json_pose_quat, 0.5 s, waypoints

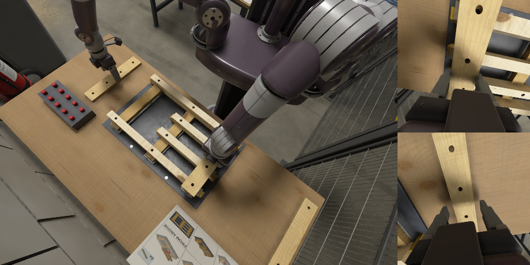R 257 -568 48, 0 0 -100, -21 -98 0, 74. L 403 27 116, 0 0 -100, -18 -98 0, 57. Base. Camera 582 7 768, -34 -11 -93, -47 88 7
{"right": {"position": [0.257, -0.568, 0.048], "rotation": [0.000, 0.994, -0.106, 0.002], "gripper": 0.074}, "left": {"position": [0.403, 0.027, 0.116], "rotation": [0.002, -0.996, 0.093, 0.000], "gripper": 0.057}, "base": [0.000, 0.000, 0.000]}

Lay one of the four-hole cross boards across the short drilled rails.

{"right": {"position": [0.258, -0.566, 0.049], "rotation": [-0.001, 0.994, -0.109, -0.002]}, "left": {"position": [0.404, 0.029, 0.113], "rotation": [0.003, -0.996, 0.093, 0.001], "gripper": 0.047}}
